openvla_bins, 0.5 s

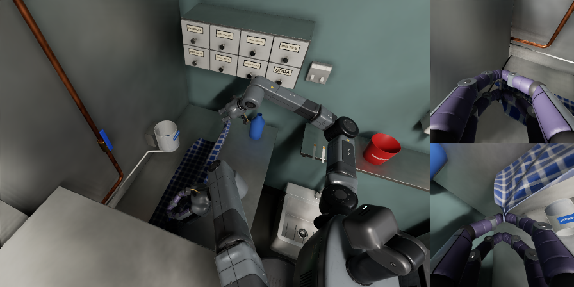R 52 -153 1166, -40 15 90, -78 47 -42, 0, tips 22 -5 176, 22 14 176, -22 6 177, -22 -6 177. L -152 254 824, -79 44 42, -8 -76 65, 0, tips 22 5 177, 22 -7 178, -22 -9 176, -22 10 177. Camera 1078, 1 -64 -77

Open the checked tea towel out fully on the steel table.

189 188 164 121 135 121 0 128 128 128 128 128 128 128 128 128 128 128 128 187 188 164 126 140 120 0 128 128 128 128 128 128 128 128 128 128 128 128
